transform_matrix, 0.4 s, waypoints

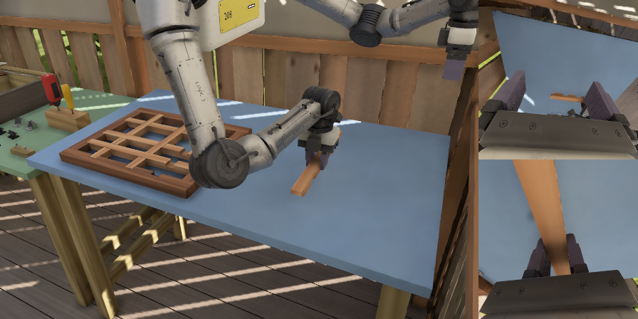R 312 -16 921, 0 0 -100, 100 -1 0, 27. L 583 188 1147, 0 0 -100, 0 -100 0, 94. Camera 559 -871 1465, -42 74 -52, 88 47 -5
right matrix: 0.007 1.000 0.004 0.312 1.000 -0.007 0.002 -0.016 0.002 0.004 -1.000 0.921; gripper: 0.027
left matrix: 1.000 0.000 0.000 0.583 0.000 -1.000 0.000 0.188 0.000 0.000 -1.000 1.147; gripper: 0.094

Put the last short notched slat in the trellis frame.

right matrix: -0.454 0.891 -0.003 0.249 0.891 0.454 0.003 -0.015 0.004 -0.001 -1.000 0.923; gripper: 0.000
